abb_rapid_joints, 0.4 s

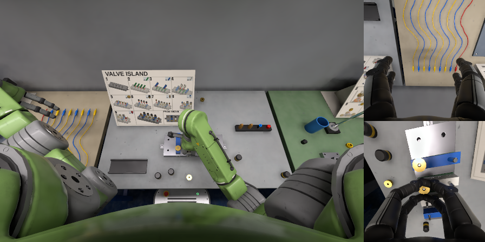R joints -35 -36 56 97 110 159 153, 312 -32 86, 0 0 -100, 99 -13 0, 0, tips 19 -5 146, 18 1 143, -18 2 143, -18 -6 146. L joints 50 14 82 20 67 -156 -72, 402 576 252, 0 0 -100, 0 100 0, 126, tips 18 74 147, 18 -74 147, -18 -74 147, -18 74 147. Torso joints 776. Base. Head 0 62. Camera 97 3 754, 47 0 -88, 0 -100 0
T_ROB_R: MoveAbsJ [-35.3,-35.9,56.3,96.7,110.0,159.3,152.9], vmax, fine, tool0;
T_ROB_R: g_MoveTo 0.0;
T_ROB_R: Set_thumb [19.2,-4.6,146.4];
T_ROB_R: Set_index [18.4,0.5,143.0];
T_ROB_R: Set_middle [-18.4,2.5,143.3];
T_ROB_R: Set_ring [-18.4,-6.3,146.2];
T_ROB_L: MoveAbsJ [49.6,14.1,82.2,19.7,67.1,-156.3,-72.4], vmax, fine, tool0;
T_ROB_L: g_MoveTo 126.1;
T_ROB_L: Set_thumb [18.4,74.0,146.6];
T_ROB_L: Set_index [18.4,-74.1,146.5];
T_ROB_L: Set_middle [-18.4,-74.1,146.5];
T_ROB_L: Set_ring [-18.4,74.1,146.5];
Set_torso [776.4];
Set_base [0.0,0.0,0.0];
Set_head [0.0,62.0];

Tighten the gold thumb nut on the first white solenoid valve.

T_ROB_R: MoveAbsJ [-35.2,-38.6,60.5,94.0,113.2,155.8,136.1], vmax, fine, tool0;
T_ROB_R: g_MoveTo 19.2;
T_ROB_R: Set_thumb [18.7,-18.0,146.5];
T_ROB_R: Set_index [18.4,18.8,146.9];
T_ROB_R: Set_middle [-18.4,16.6,146.3];
T_ROB_R: Set_ring [-18.4,-16.5,146.4];
Set_base [0.0,-0.1,0.0];
Set_head [0.0,61.9];
